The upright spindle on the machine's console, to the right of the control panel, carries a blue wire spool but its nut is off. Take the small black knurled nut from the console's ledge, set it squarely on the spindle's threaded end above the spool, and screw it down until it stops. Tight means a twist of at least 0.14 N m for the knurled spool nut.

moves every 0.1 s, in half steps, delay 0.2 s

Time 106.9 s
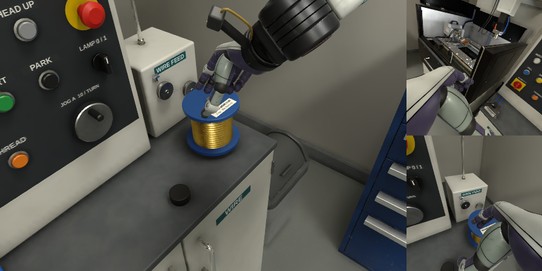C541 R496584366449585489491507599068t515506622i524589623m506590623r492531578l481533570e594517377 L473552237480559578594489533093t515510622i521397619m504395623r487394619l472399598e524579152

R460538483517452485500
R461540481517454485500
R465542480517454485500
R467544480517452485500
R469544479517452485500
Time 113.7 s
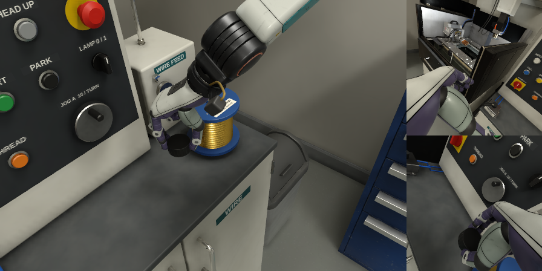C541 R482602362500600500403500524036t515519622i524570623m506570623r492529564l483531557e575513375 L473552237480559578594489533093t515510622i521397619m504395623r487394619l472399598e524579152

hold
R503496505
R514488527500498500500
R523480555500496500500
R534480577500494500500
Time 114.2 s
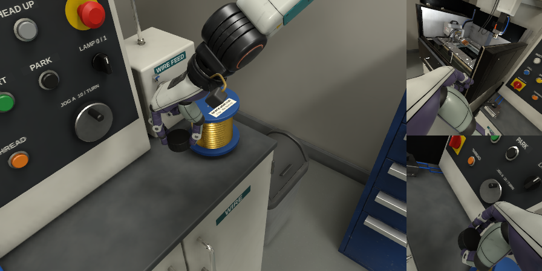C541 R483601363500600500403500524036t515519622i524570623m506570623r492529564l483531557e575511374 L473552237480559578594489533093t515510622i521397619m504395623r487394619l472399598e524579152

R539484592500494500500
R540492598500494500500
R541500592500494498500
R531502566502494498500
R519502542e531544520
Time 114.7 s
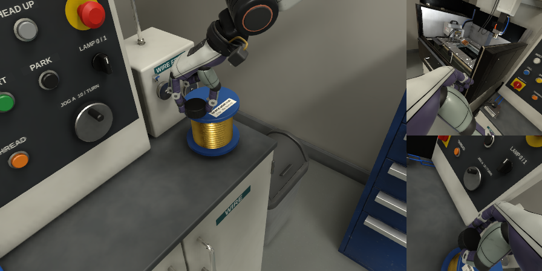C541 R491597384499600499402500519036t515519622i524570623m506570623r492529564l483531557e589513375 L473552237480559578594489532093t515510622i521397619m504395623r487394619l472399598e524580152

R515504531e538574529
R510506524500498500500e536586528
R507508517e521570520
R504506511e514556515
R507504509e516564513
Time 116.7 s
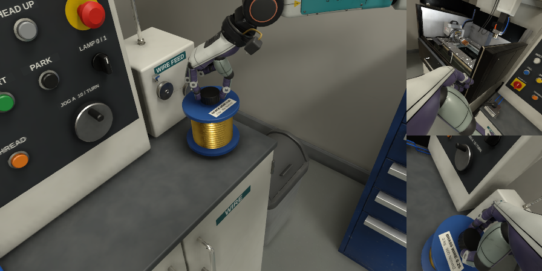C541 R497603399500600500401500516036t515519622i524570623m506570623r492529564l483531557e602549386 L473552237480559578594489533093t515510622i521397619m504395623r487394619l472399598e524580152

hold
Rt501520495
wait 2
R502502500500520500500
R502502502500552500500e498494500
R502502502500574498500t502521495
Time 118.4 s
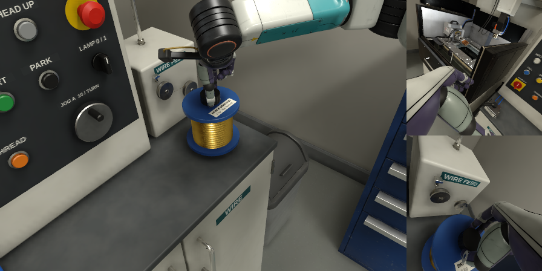C541 R498603399499600500507500600036t515519622i524570623m506569623r492529564l483531557e578556388 L473552237480559578594489533093t515510622i521397619m504395623r487394619l472399598e524580153

R502500498500502500500
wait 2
Rt500513498i498493499m501493498
R500500498t500502500i500499500m500499500r500500499
Rt500499500i500501500m500501500r500499500
R498500498500498500500r499500500
R498500498500496500500t500499500m500501500r500501500
R499500496500488500500t500499500i500501500r500501500
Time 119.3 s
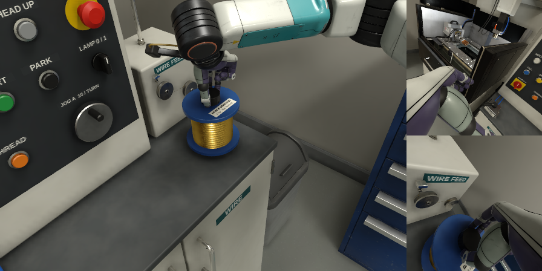C541 R498603399500600500526500597039t516517622i524572624m506571623r493528564l483531557e573558388 L473552237480559578594489533093t515510622i521397619m504395623r487394619l472399598e524580153

R498498498500452500500t500496500i500503500m500503500
R498498500498412500500t500494500i499509499m500509499r500500504l500501504
R500498498498394500500t500494500i499511499m500512499r499501507l500500508e597460500
R502498498500390502500t500497500i500507500m500508500r499501505l500501510
R502498500500392502500t499500500i500502500m500502500r499500503l500500505
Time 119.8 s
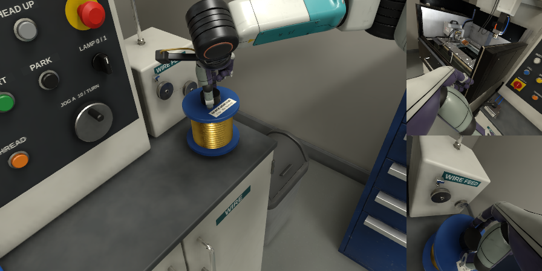C541 R498603398501600500490500600048t516514622i524577623m506576623r492529566l483531558e582554388 L473552237480559578594489533093t515510622i521397619m504395623r487394619l472398598e524580153

R502500500500396500500t499502500i500499500r500501503
R500498500498408502500r500501503l500501502e545466487
R502498502498420502500t500501500r500501503
R499496504499430504500r500501503l500501502
R498496502499456504500r500501503l500501502
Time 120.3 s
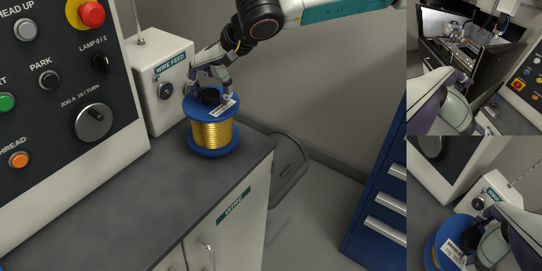C541 R498603398501600500412501548056t515512622i524583623m506583623r492530574l482531566e601545386 L473552237480559578594489533093t515510622i521397619m504395623r487394619l472398598e524579152

R500498502500484502500l500500504
R502498500500496500500
hold
hold
R500500500t500501500i500498500m501499500
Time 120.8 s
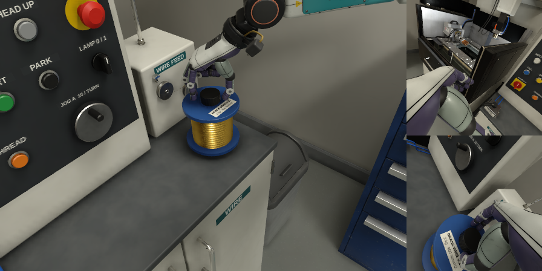C541 R498603398500600500401500516055t515513622i524583623m506583623r492532578l482532570e602545385 L473552237480559578594489533093t515510622i521397619m504395623r487394619l472398598e524579152

Rt500505500i500494500m501495500
Rt500508500i500491500m500492500
Rt500510500i500490500m500490500
Rt500508500i500490500m500490500
Rt500494500i500495500m500496500
Rt500499499i500498500m500499500
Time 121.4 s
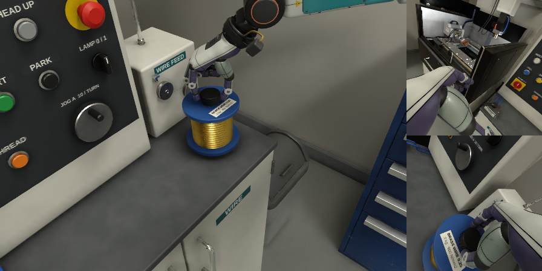C541 R498603398500600500401500516041t515519622i524574623m506575623r492532579l482532570e602545385 L473552237480559578594489533093t515510622i521397619m504395623r487394619l472398598e524579152

Rt501509497i499495499m500496498r500499496l501500498
Rt502518496i499491498m500492497l501499496
Rt502518496i499489498m499490497r500499496l502499496
Rt501520495i498486497m499487496r500499496l502499496
Rm499488497r500499496l501499496
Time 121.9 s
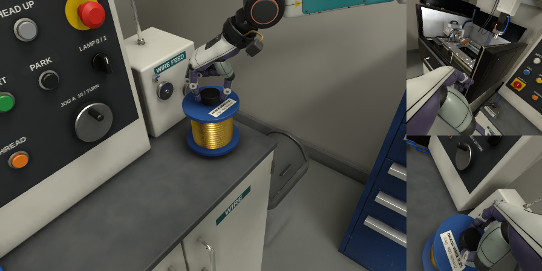C541 R497603398500600500401500516037t515519622i524571623m506572622r492531575l483531567e602545385 L473552237480559578594489533093t515510622i521397619m504395623r487394619l472398598e524579152

Rm500488497r500499496l501499496
Ri499487498r500499496l501499496
Rr500499496l501500497
R502498500500504500500r500499496l500500498
R504500501500528500500r500499496l500500498
R504500501500556498500
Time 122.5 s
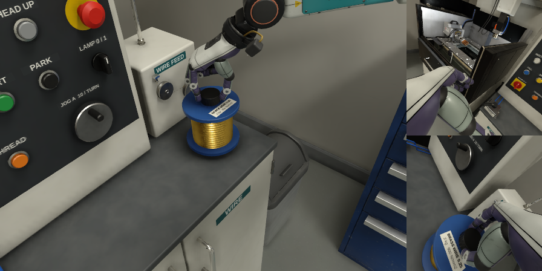C541 R497603398500600500401500516037t515519622i524570623m506571623r492529570l484530560e602545385 L473552237480559578594489533093t515510622i521397619m504395623r487394619l472398598e524579152

R504500501500574498500r500500496l500501499e487496502
R502500500500584500500
R502500500500590500500
R502500498500592500500r499500497l501501500
R502500498500590500500
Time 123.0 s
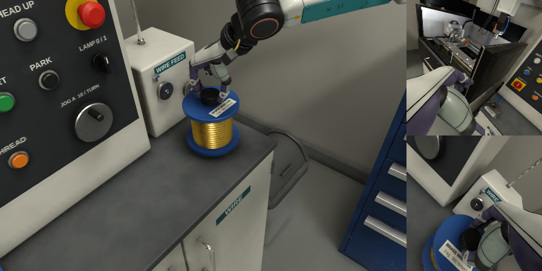C541 R497603398500600500422500562036t514519622i524570623m506572623r492529565l483531557e599544386 L473552237480559578594489533093t515510622i521397619m504395623r487394619l472398598e524580152

R502500498500590500500
R502500498500590498500
R503500496500590498500
R503500496500570498500
R501500496500534498500
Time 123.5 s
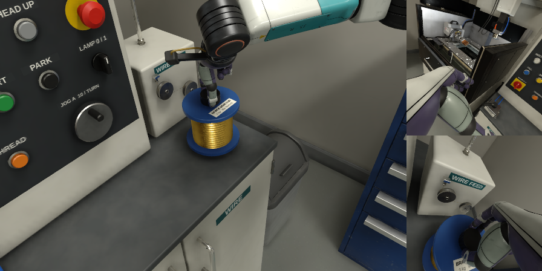C541 R498603399499600500494500600036t514519622i524570623m506571623r492529564l483531557e581553388 L473552237480559578594489533093t515510622i521397619m504395623r487394619l472399598e524580152

hold
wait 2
Rt502510498i499493499m500494498r500500499l500500501
Rt500499500i501500500m500499500r500500501l500500501
Ri500501500m500501500r500500501l501500500
R500500498498498500500r500500499l501500500
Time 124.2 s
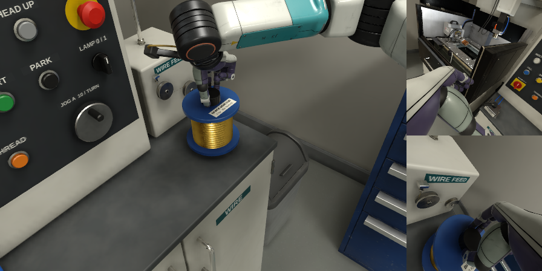C541 R498603399500600501526499597037t515519622i525571623m507572623r492529564l483531557e573558388 L473552238480559578594489533093t515510622i521397619m504395623r487394619l472398598e524580152

R500500498498496500500t500499500i499500500m500501500r500500499
R502500498500488502500i499500500
R502500498500452502500t500495500i500505500m500505500r499500500l500500501
R500500500500412500500t500493500i499512499m500509499r500500504l500500502e581454504
R502498500500394500500r500502509l500500507
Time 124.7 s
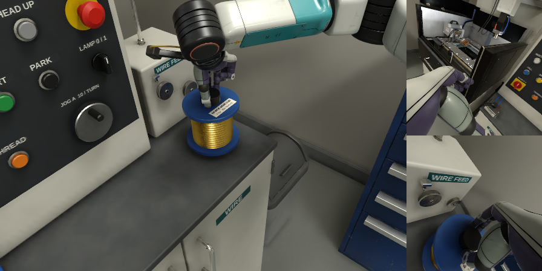C541 R498603398500600500517500599042t515517622i524574623m507574623r492528565l483531556e574557388 L473552237480559578594489533093t515510622i521397619m504395623r487394619l472398598e524580152

R502498500500392500500t500498500i499505499l500501510
R502500498500396500500t500501500m500501500r499502508l499501507
R500498498498400502500i500498500r499501503l499501505e563470486
R500498500498410502500r500501503
R502498502500420502500l500501504
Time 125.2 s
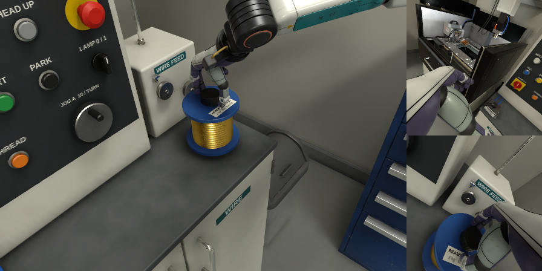C541 R498604398501600500429501571056t515512622i523583622m507583622r491531575l482532566e596544387 L473552237480559578594489533093t515510622i521397619m504395623r487394619l472398598e524579152

R500498502500426502500l500501502
R498494502500448502500l500500502
R500496502500478502500
hold
hold
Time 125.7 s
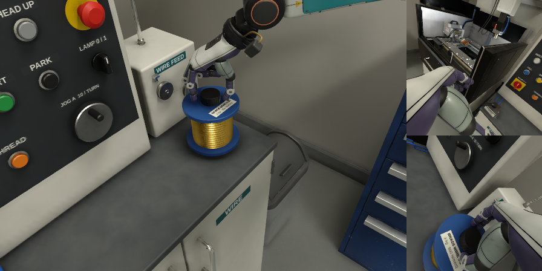C541 R498603398500600500401500516055t515513622i523582623m507583623r492531578l482532570e602543385 L473552237480559578594489533093t515510622i521397619m504395623r487394619l472398598e524579152

Ri500497500
Rt500503500i500494500m500496500
Rt500507500i500491500m500493500
Rt500510500i500490500m500490500
Rt500509500i500490500m500489500
Rt500506500i500502500m500493500
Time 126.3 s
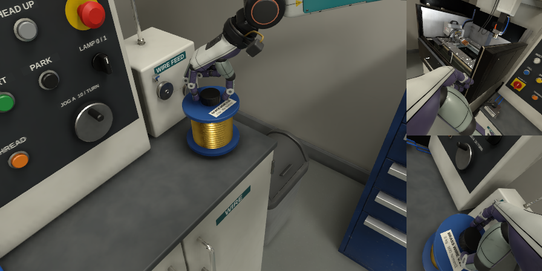C541 R498603398500600500401500516047t515515622i523576623m507579623r492531578l482532570e602543385 L473552237480559578594489533093t515510622i521397619m504395623r487394619l472398598e524579152

Rt501500499i500499500m500499499l501500500
Rt501508497i499495499m499496498r500499496l501500498
Rt501511497i499493499m499494498l502499496
Rt501513497i499491499m500491498r500499496
Rm500491498r500499496l502499496
Rr500499496l501499496
Rt501513497r500499496l501499496
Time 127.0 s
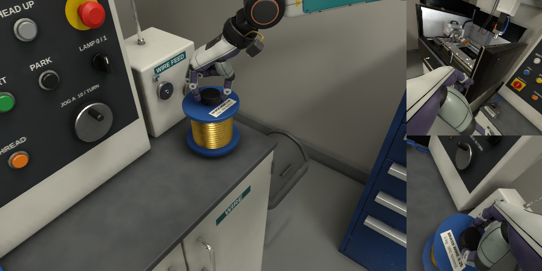C541 R498603398500600500401500516037t515520621i524572623m506573623r492530574l483531566e602543385 L473552237480559578594489533093t515510622i521397619m504395623r487394619l472398598e524579152

R502500500500502500500r500499496l501500496
R502500500500522500500r500499496l501500497
R502500498500550498500r500499496l501500497
R502500498500568498500t501514497i499492499r500499496l500500498e487500502
R502500500500580500500t502516496i499490498m500490497r500500496
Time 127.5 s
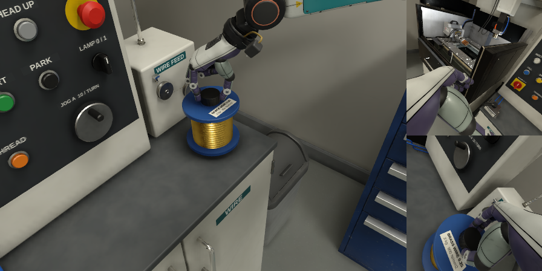C541 R498603398500600500402500522037t515520621i524572623m506572623r492529569l484530560e602542385 L473552237480559578594489533093t515510622i521397619m504395623r487394619l472398598e524579152

R502500500500586502500t502517496i499489498m500488497l500501499
R502500500500590500500t502519495i498488498
R502500498500590500500r499501497
R502500498500590500500
R502500498500590498500
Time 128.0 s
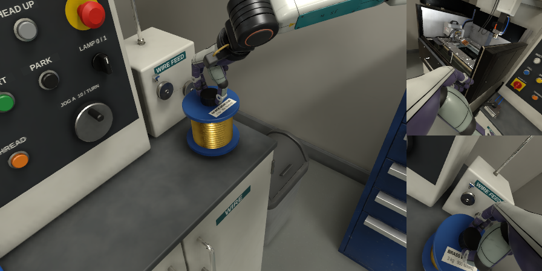C541 R498603399500600500443500582036t515521621i524572623m507572623r492528565l483531557e595544387 L473552237480559578594489533093t515510622i521397619m504395623r487394619l472398598e524579152

R500500498500590498500
R500500498500578498500
R500500498500544498500
hold
Rt503519495i499490498r500500499
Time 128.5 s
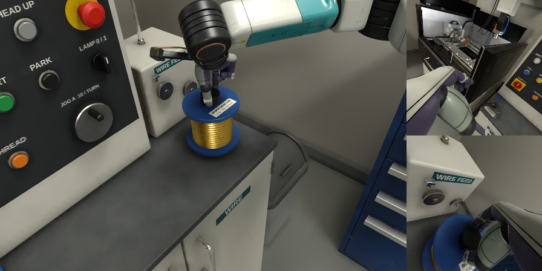C541 R498603399499600500520500598036t514520621i524571623m506572623r492529564l483531556e575557388 L473552237480559578594489533093t515510622i521397619m504395623r487394619l472398598e524579152

Rt502513497i499492498m500492497
Rt501509498i499495499m500494498
Rt500502500i499499500m500499500r500500499l501500500
Rt499500500i499500500m500500501r499500500l499500500
Rt500499500i499500500m500501500r499500500l499500500
R502500498500498500500i500501500l500500501
R502500500500496500500t500499500m500501499l501500500
R502500500500482500500t500496500i500503500m500503500r501500500
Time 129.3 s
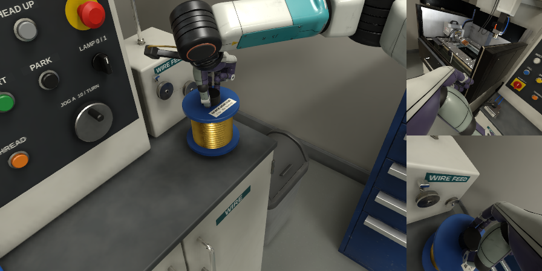C541 R498603398500600500526500597040t514519622i524573623m506574624r492529564l482531556e573558388 L473552237480559578594489533093t515510622i521397619m504395623r487394619l472398598e524579152

R500500500500444500500t500493500i500509500m500509500r500500503l501500502
R502498500498408500500r500501506l500500505e585448502
R504496499498392500500t500497500i500505500m500505500l500501508
R502498498498390502500r500500506l500501510
R500500500500394502500r500500506
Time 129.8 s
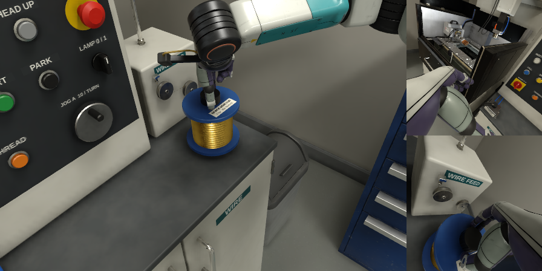C541 R498604398501600500487500599054t515513622i524581623m506582623r492529567l482531558e583552388 L473552237480559578594489533093t515510622i521397619m504395623r487394619l472398598e524579152

R500498500500400502500r500500505l500501504
R502498500498412502500r500501503l500501502
R502498502498424502500l500501502
R500496502500432502500r499501502l500500503
R498496502501456504500l500500502
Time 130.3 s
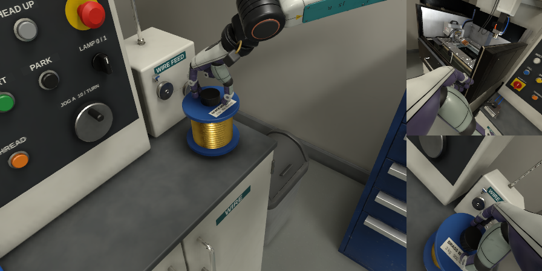C541 R498604398501600500412501547055t514512622i524583623m506583623r492530576l482532568e600540385 L473552237480559578594489533093t515510622i521397619m504395623r487394619l472398598e524579152

hold
hold
hold
Rt501501501i500497500m500496500
R502498500t501505501i500494500m500493500
